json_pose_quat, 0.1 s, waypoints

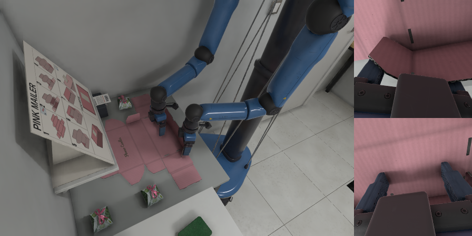R 484 -68 15, 1 0 -100, 1 -100 0, 94. L 416 105 31, 7 0 -100, -38 -93 -3, 81. Base. Camera 772 572 875, -35 -56 -75, -89 45 8
{"right": {"position": [0.484, -0.068, 0.015], "rotation": [0.000, 1.000, 0.004, 0.003], "gripper": 0.094}, "left": {"position": [0.416, 0.105, 0.031], "rotation": [0.009, -0.981, 0.193, -0.036], "gripper": 0.081}, "base": [0.000, 0.000, 0.000]}

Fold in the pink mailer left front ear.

{"right": {"position": [0.482, -0.068, 0.005], "rotation": [-0.001, 1.000, 0.002, -0.002]}, "left": {"position": [0.421, 0.102, 0.031], "rotation": [0.009, -0.969, 0.244, -0.031], "gripper": 0.077}}
